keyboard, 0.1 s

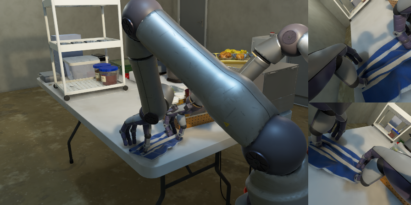R 67 465 961, -9 100 -2, -73 -5 68, 24, tips 17 32 135, 24 68 137, 5 76 137, -13 70 134. L -73 463 887, -9 100 0, 67 6 -74, 57, tips 16 -11 136, 26 -85 138, 5 -85 138, -15 -85 133. Camera 481, -1 32 95, 100 3 0

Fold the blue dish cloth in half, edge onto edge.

R> x18 thumb 0 1 -1 L> d1 s1 z2 thumb 0 -1 0
